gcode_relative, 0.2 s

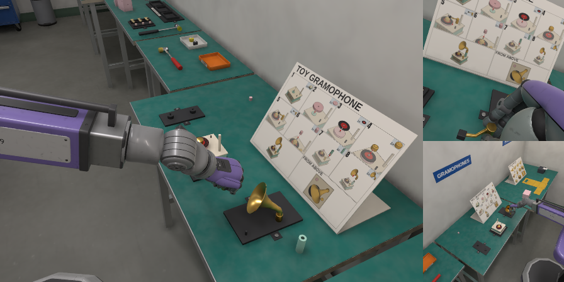R 642 -145 97, 6 27 -96, 97 -23 -1, 5, tips 16 38 121, 24 60 122, 6 57 122, -8 28 65, -17 31 57. Base. Camera 375 -658 692, 33 71 -62, 91 -42 -1

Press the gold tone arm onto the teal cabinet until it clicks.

G91 G1 X5.5 Y45.7 Z5.7 A-1.0 B0.5 C0.4 S0.0
M100 (thumb) 0.1 0.2 -1.0
